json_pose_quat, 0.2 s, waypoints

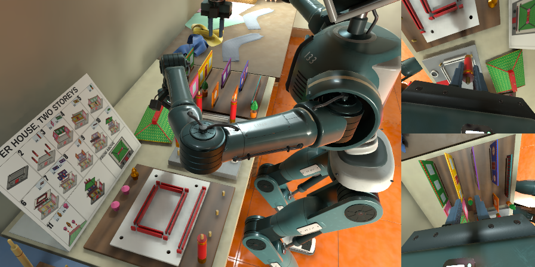R 472 -334 231, 0 0 -100, -100 0 0, 30. L 454 158 140, -1 1 -100, 86 -51 -1, 21. Base. Camera 170 835 749, 23 -72 -65, -95 -30 0
{"right": {"position": [0.472, -0.334, 0.231], "rotation": [0.001, 0.706, -0.708, -0.002], "gripper": 0.030}, "left": {"position": [0.454, 0.158, 0.140], "rotation": [0.004, -0.868, -0.497, 0.002], "gripper": 0.021}, "base": [0.000, 0.000, 0.000]}

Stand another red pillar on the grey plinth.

{"right": {"position": [0.472, -0.334, 0.232]}, "left": {"position": [0.463, 0.147, 0.124], "rotation": [0.001, -0.868, -0.497, 0.000], "gripper": 0.000}}
